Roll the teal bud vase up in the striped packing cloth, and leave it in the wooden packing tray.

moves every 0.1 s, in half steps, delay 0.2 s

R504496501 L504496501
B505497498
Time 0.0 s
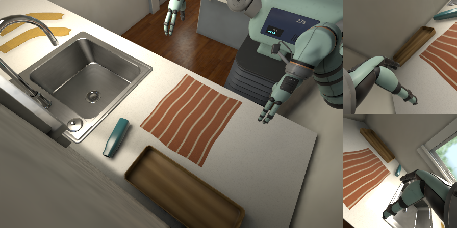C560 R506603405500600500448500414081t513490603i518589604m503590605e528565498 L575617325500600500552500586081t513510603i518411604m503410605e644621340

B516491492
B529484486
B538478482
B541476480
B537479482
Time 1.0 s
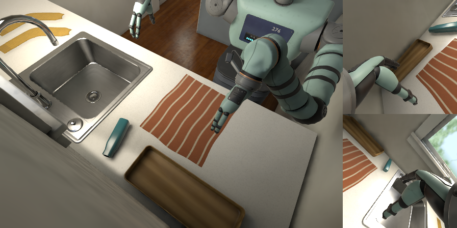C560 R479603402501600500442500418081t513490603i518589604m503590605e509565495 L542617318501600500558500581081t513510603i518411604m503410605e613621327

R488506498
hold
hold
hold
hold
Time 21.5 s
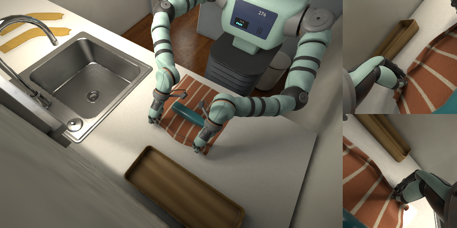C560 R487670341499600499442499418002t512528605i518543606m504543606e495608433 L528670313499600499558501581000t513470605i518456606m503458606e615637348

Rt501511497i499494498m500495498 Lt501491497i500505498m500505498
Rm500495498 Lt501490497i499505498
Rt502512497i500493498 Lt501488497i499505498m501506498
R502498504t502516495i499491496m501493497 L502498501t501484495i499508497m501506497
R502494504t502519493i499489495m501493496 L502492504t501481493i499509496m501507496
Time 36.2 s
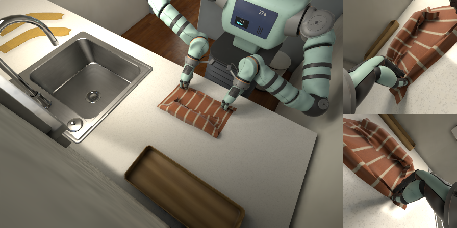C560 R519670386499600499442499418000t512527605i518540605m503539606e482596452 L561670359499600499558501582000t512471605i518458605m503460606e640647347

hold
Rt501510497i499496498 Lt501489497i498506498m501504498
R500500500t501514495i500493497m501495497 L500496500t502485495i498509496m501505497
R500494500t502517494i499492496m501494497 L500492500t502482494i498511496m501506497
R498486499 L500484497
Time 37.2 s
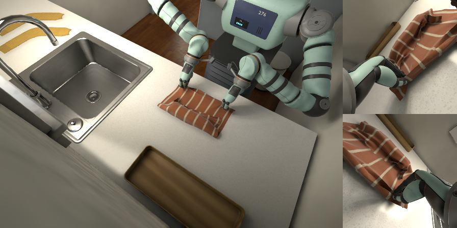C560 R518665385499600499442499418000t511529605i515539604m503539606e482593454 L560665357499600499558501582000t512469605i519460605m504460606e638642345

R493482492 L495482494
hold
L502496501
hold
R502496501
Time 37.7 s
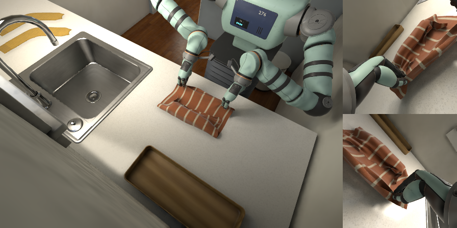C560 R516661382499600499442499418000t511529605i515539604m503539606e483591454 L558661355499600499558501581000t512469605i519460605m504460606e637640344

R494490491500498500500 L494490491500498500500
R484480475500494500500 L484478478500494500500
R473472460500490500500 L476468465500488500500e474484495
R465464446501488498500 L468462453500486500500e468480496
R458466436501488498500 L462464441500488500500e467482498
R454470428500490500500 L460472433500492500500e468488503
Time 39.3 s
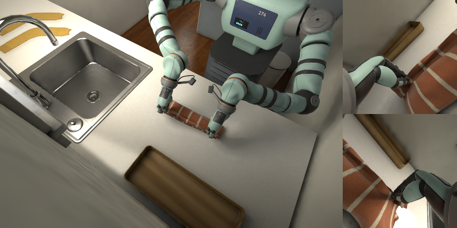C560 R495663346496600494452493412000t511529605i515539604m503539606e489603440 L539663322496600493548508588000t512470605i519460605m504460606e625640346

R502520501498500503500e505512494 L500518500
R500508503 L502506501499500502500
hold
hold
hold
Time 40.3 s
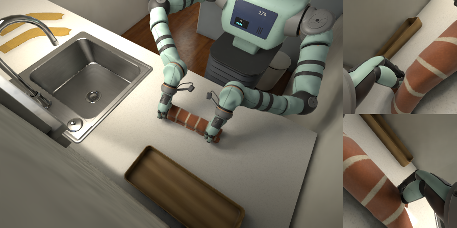C560 R494670345495599491452490413000t512530604i516543605m503543606e490606439 L538670321495599491548511587002t513470605i519456606m503454607e626642347

R487500478t500471499i501523499m501516498 L489502482t500539495i498474497m501477497
R483502472t500476498i501513499m500509498 L487504478t500530493i498486497m500487497
R484502468t500482497m500505499 L485502474t500520493
R482502467t500489497 L484500471i500494498
R483500470t500497499 L484496471t499504498
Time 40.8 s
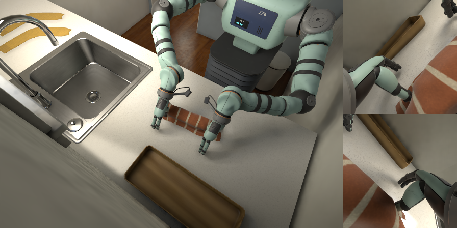C560 R490670338495600492452490413067t513495603i518575606m503574606e494609434 L535670315495600491548510587081t513516601i517417606m503416605e622640347

R485492474t500502501 L485490474t499498501
R487484478t500506502 L485486476t499489505
R494470488t500508502 L490476483t500487505
R502454504t500509502 L496466495
R507438518t500507501 L502452507
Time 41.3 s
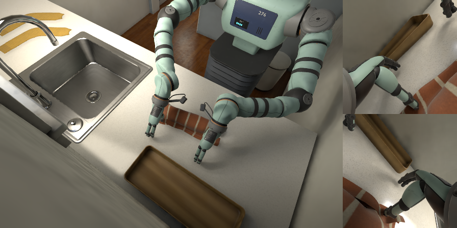C560 R486667331495600492452490413067t513496603i518575606m503575605e500610429 L531668307495599491548510587081t512513602i518414605m503415605e618637347

R506428529e478452523 L507442520
R500434553501500498500 L511440538501498498500
R494448575505500496500 L514446555504496498500e499486494
R486466589506500495500 L515464574505494496500
R484478595508500493500 L516482589506494495500
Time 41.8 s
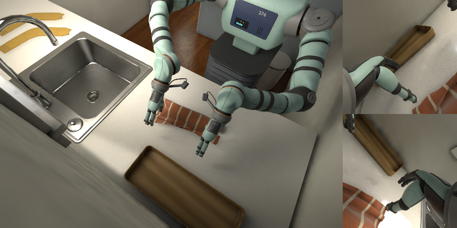C560 R486651341495600492452490413060t513503604i518575606m503575605e490598439 L533654314495600492547510588080t513508604i518414605m503415605e618633345

R484482595509500494500 L516492595508494496500
R483484592508500496500 L516498592508494496500
R487486580508500496500 L514500581506494495500
R490488567 L513500570506494495500
R493490550505500496500 L510500553505496496500
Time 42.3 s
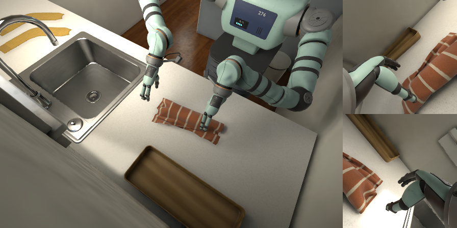C560 R482647366498600497452497412060t513503604i518575606m503575605e480592460 L537652338498600497542504591080t513508604i518414605m503415605e616636347

R495494534 L508500536504498498500
R498496519 L506498519
R502498507503500500500 L504498508
hold
R502496501
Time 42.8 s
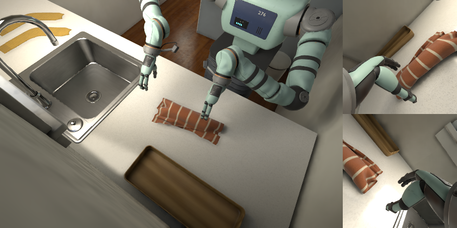C560 R480646374500600500452500412060t513503604i518575606m503575605e478590467 L538653346500600500540501592080t513508604i518414605m503415605e614636348

B501500499
B508498492
B521495480
B530493472
B530494472
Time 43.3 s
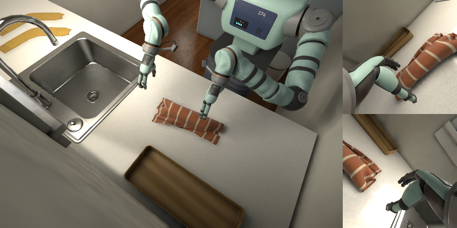C560 R476644375499600500450499414060t513503604i518575606m503575605e475590468 L533652347499600499543501590080t513508604i518414605m503415605e608636345

B522496480
hold
hold
hold
hold
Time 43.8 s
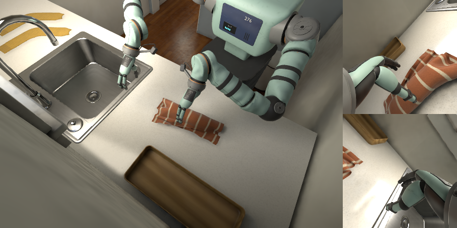C560 R461646376500600500445500417060t513503604i518575606m503575605e468590471 L517653344500600500548500588080t513508604i518414605m503415605e594636339

hold
hold
hold
hold
hold
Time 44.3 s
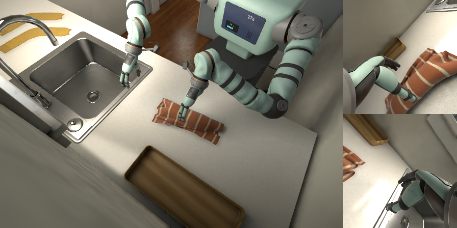C560 R461647376500600500445501417060t513503604i518575606m503575605e468590470 L517653344500600500548500588080t513508604i518414605m503415605e594636339

hold
L507516507t500494500i500506500m500505500
L509538512t500488500i500511500m500510500
L507552511t500487500i500513500m500512500
L506558506t500488500i500512500m500512500
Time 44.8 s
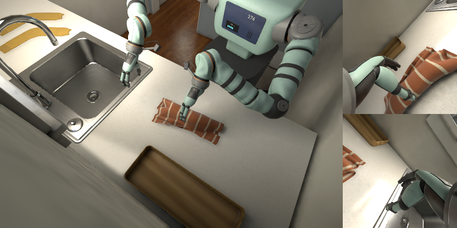C560 R462646376500600500445500417060t513503604i518575606m503575605e468590470 L518657346500600500548500588070t513502605i518420605m503419605e595639340

L505550503t500487500i500513500m500512500
L503536502t500487500i500512500m500512500
L503518502t500492500i500507500
L503506502t501486498i500509499m500504499
Lt502471493i500518496m500508498
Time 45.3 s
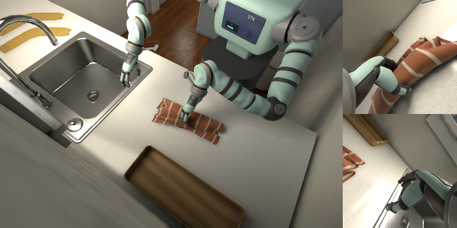C560 R462646377500600500445500417060t513503604i518575606m503575605e468590470 L519668346500600499548501588042t513489605i518434605m503434606e598645342

Lt504460485i499526492m500513496
hold
Lt504461485i500527492
Lt504461485m501514496
Lt503460485i500528492m501515496
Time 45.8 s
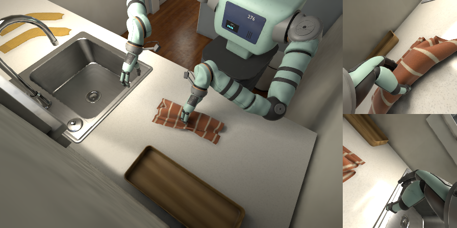C560 R462646377500600500445500417060t513503604i518575606m503575605e468590470 L519668347500600499548501588040t513487604i517434605m503434605e598645342

Lt503460485
Lm500516496
Li499529492
hold
Lt503459484i500529491
L503500499
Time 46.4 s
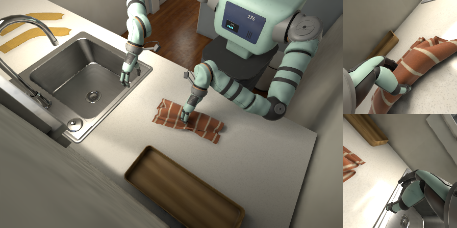C560 R462646377500600500445500417060t513503604i518575606m503575605e468590470 L519668347499600499548501588040t514487604i517434605m503434605e598645342

L503486499
L503468499
L500446493
L500434486
L500436474
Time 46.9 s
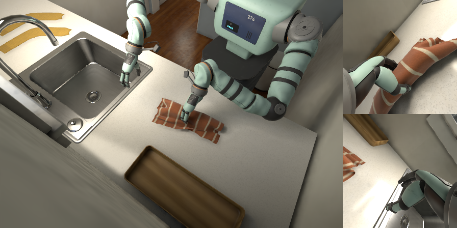C560 R462646376500600500445500417060t513503604i518575606m503575605e468590470 L519664346500600500548500588040t514487604i518434606m504434606e597642341

L498446466
L497460470
L499474478
L500484488
hold
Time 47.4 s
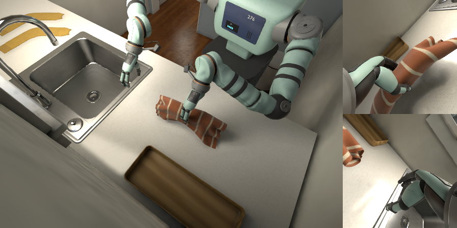C560 R462646376500600500445500417060t513503604i518575606m503575605e468590470 L518651339500600500548500588040t514487604i518434606m504434606e595635338

hold
hold
hold
hold
hold
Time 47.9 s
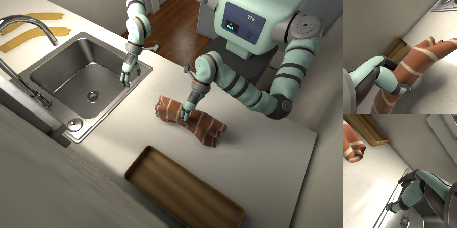C560 R462646376500600500445500417060t513503604i518575606m503575605e468590470 L517650338500600500548500588040t514487604i518434606m504434606e595634338

hold
hold
hold
hold
hold
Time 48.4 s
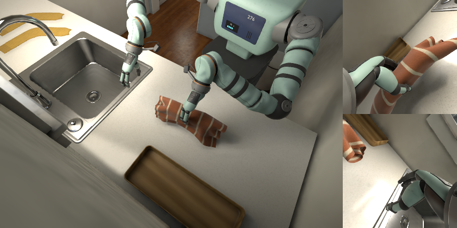C560 R462646376500600500445500417060t513503604i518575606m503575605e468590470 L517650338500600500548500588040t514487604i518434606m504434606e595634338

hold
hold
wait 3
L503496480499500502500
L503496457496502502500
L503496438493504503500
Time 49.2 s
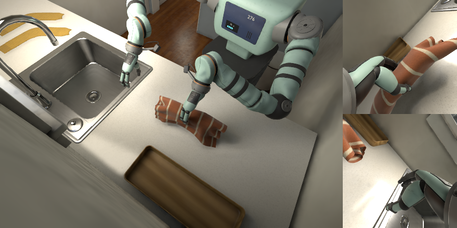C560 R462646376500600500445500417060t513503604i518575606m503575605e468590470 L517650337500600500548500588040t514487604i518434606m504434606e596635337

L503498424492504505500m500517495
L504500413491504506500
L503500408490506508500
L502498405489506507500
L504496406489504507500
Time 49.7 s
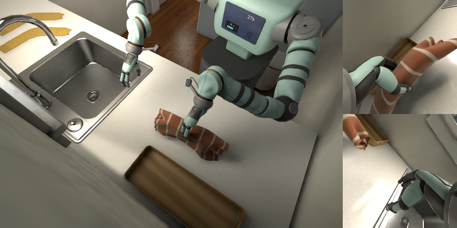C560 R462646376500600500445500417060t513503604i518575606m503575605e468590470 L517651317496600494551507586040t514487604i518434606m503434606e603634334

L502498409490504508500
L501502416491504506500
L497506430490504505500
L490508444491502506500
L485514456491502506500i499529491
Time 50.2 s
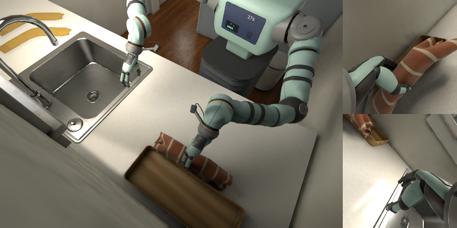C560 R462646376500600500445500417060t513503604i518575606m503575605e468590470 L517652291491599486554517582040t514487604i518435606m503434606e605632333

L483520463491500506500
L480522468491500506500
L480522471492500505500t503458484
L483520478495500504500
L487516483
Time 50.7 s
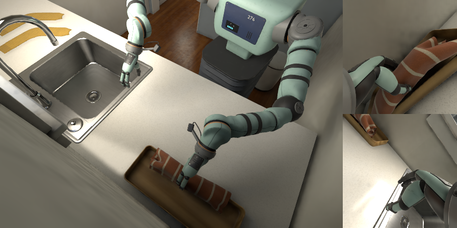C560 R462646376500600500445500417060t513503604i518575606m503575605e468590470 L512659279486597479554526580040t514487604i519435606m504433606e600632334

L489514484
L489514484
L490516486
L493512489
L496504495
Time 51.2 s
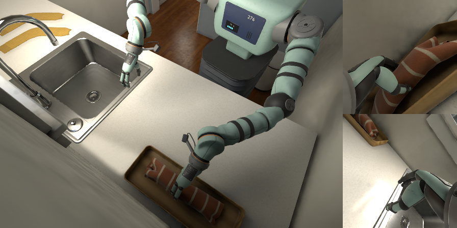C560 R462646376500600500445500417060t513503604i518575606m503575605e468590470 L508665273485596478554527580040t514487604i519435606m504433606e593630337

hold
L503498502
hold
hold
Lt503460486
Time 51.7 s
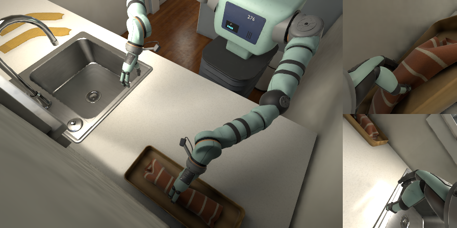C560 R462646376500600500445500417060t513503604i518575606m503575605e468590470 L507666271485596477554527580040t514487604i519435606m504433606e591629338

Lt502470492i498519496m500511497
Lt500494500i498500500m500497499
Lt499512500i499487500m500488499
Lt499515500i499485499m500487499
Lt499517499i499486498m500489499
Lt500508499i500494499m500496500
Lt500502500i500499500
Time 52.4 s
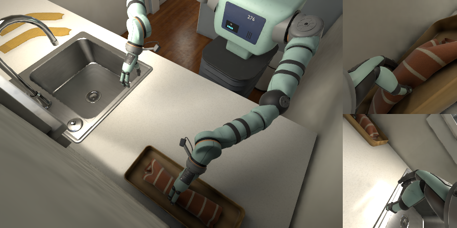C560 R462646376500600500445500417060t513503604i518575606m503575605e468590470 L507666271485596477554527580062t513497605i518423606m504422605e591630338

hold
Li500502500
Lt500499500i500501500
hold
L502494504
hold
L503490502
L507474507
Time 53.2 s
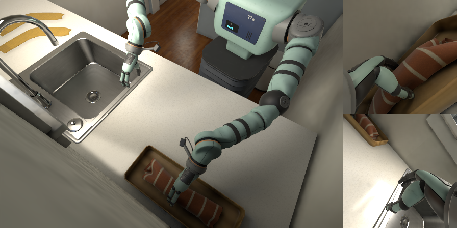C560 R462646376500600500445500417060t513503604i518575606m503575605e468590470 L507666271485596477554527580068t513501604i518420605m504420605e591629338

L509456512
L513444517
L519440523
L527442536503498499500e532492482
L535448550505494496500
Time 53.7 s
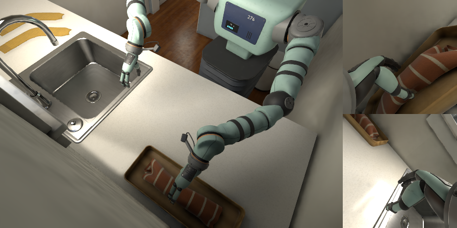C560 R462646376500600500445500417060t513503604i518575606m503575605e468590470 L509657274484596477554528580068t513501604i518420605m504420605e596628335

L544450562508492495500
L550454571510492495500
L548460570509492494500
L543466560508494495500
L531474545506496494500
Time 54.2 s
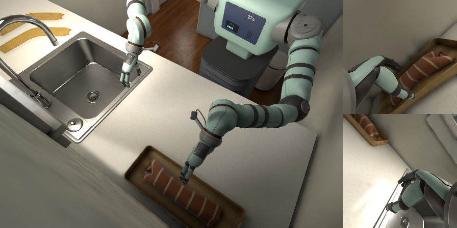C560 R462646376500600500445500417060t513503604i518575606m503575605e468590470 L519644289488597481550522584068t513501604i518420605m504420605e607629331

L522482533505496496500
L513488517
hold
L502498501501500498500
L501498503
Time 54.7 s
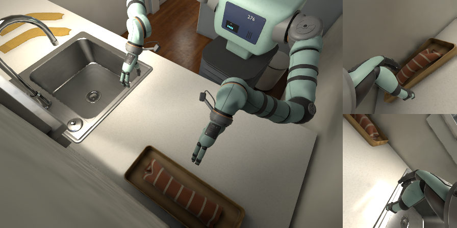C560 R462646376500600500445500417060t513503604i518575606m503575605e468590470 L525639298491598484547518586068t513501604i518420605m504420605e609630331

hold
hold
hold
hold
hold
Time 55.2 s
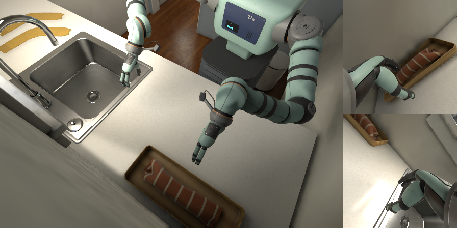C560 R462646376500600500445500417060t513503604i518575606m503575605e468590470 L525639298492598484547518586068t513501604i518420605m504420605e609630331

hold
hold
hold
hold
hold
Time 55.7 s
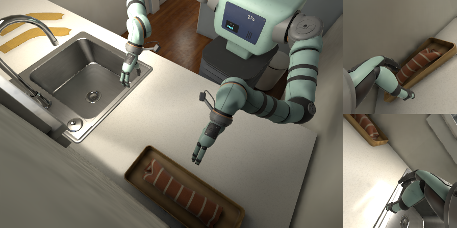C560 R462646376500600500445500417060t513503604i518575606m503575605e468590470 L525639298492598485547518586068t513501604i518420605m504420605e609630331

done
